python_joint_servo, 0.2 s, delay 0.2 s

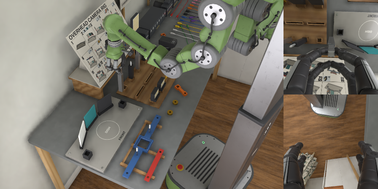R joints 89 -54 43 114 133 129 35, 84 -368 191, -1 0 -100, 98 17 0, 126, tips 18 -74 147, 18 74 147, -18 74 147, -18 -74 147. L joints 10 3 31 77 125 142 43, 507 274 213, 1 -1 -100, -31 95 -1, 8, tips 18 12 146, 18 -11 146, -18 -4 143, -18 6 143. Torso joints 842. Base. Camera -277 937 1133, 46 -50 -73, -73 -69 0
right.servo_j([1.550, -0.944, 0.742, 1.998, 2.326, 2.256, 0.604])
right.gripper.move(0.126)
right.move_thumb(0.018, -0.074, 0.147)
right.move_index(0.018, 0.074, 0.147)
right.move_middle(-0.018, 0.074, 0.147)
right.move_ring(-0.018, -0.074, 0.147)
left.servo_j([0.182, 0.048, 0.541, 1.338, 2.185, 2.474, 0.747])
left.gripper.move(0.008)
left.move_thumb(0.018, 0.012, 0.146)
left.move_index(0.018, -0.011, 0.146)
left.move_middle(-0.018, -0.004, 0.143)
left.move_ring(-0.018, 0.006, 0.143)
torso.move(0.842)
base.move(0.000, 0.000, 0.000)

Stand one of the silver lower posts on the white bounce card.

right.servo_j([1.546, -0.944, 0.741, 1.999, 2.326, 2.256, 0.608])
left.servo_j([0.445, -0.114, 0.738, 1.358, 2.065, 2.618, 0.368])
left.gripper.move(0.000)
left.move_thumb(0.018, -0.010, 0.135)
left.move_index(0.018, 0.021, 0.127)
left.move_middle(-0.018, 0.019, 0.129)
left.move_ring(-0.018, -0.017, 0.130)
